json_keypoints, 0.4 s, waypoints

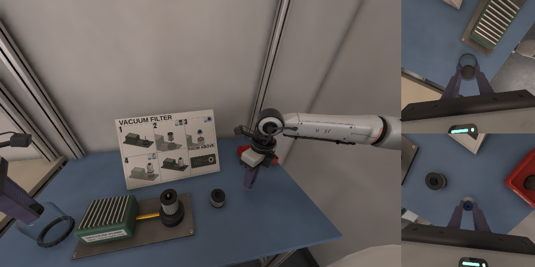R 376 -330 86, 0 0 -100, 26 -97 0, 26. L 491 313 155, 0 0 -100, -90 -43 0, 39. Base. Camera 152 -34 521, 77 -32 -56, -39 -92 0
{"right": {"points": [375.7, -329.9, 206.4, 370.2, -307.4, 86.4, 382.3, -351.9, 86.4]}, "left": {"points": [490.9, 313.0, 274.9, 464.0, 300.2, 154.9, 517.3, 325.5, 154.8]}, "base": [0.0, 0.0, 0.000]}

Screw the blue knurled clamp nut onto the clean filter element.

{"right": {"points": [392.5, -197.7, 258.0, 386.2, -189.5, 138.0, 398.8, -205.0, 138.0]}, "left": {"points": [491.1, 312.8, 274.9, 481.7, 308.4, 155.0, 499.8, 316.9, 154.9]}}
